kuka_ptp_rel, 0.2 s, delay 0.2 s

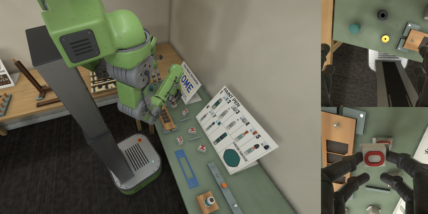R joints -27 -6 22 91 129 135 157, 410 -32 99, 0 0 -100, 100 -1 0, 29, tips 18 -22 147, 18 23 147, -18 16 145, -18 -16 146. L joints -7 -52 79 84 123 144 -140, 356 163 205, -1 0 -100, 0 -100 0, 126, tips 18 74 147, 18 -74 147, -18 -74 147, -18 74 147. Torso joints 783. Base. Camera -53 -593 920, 33 53 -78, 84 -55 -1

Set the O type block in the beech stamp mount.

R: PTP_REL {A1 0.41, A2 1.22, A3 -0.49, A4 -1.34, A5 0.48, A6 -0.47, A7 -0.03}
R: GRIP(13.7)
R: SET_thumb({thumb_x 0.0, thumb_y -1.6, thumb_z 0.9})
R: SET_index({index_x 0.0, index_y 2.5, index_z 1.1})
R: SET_middle({middle_x 0.0, middle_y 3.2, middle_z 0.7})
R: SET_ring({ring_x 0.0, ring_y -3.1, ring_z 0.8})
L: PTP_REL {A1 0.31, A2 1.61, A3 0.02, A4 -1.95, A5 0.02, A6 0.08, A7 -0.35}
SET_base({forward -34.0, left 9.2, turn_left -5.26})
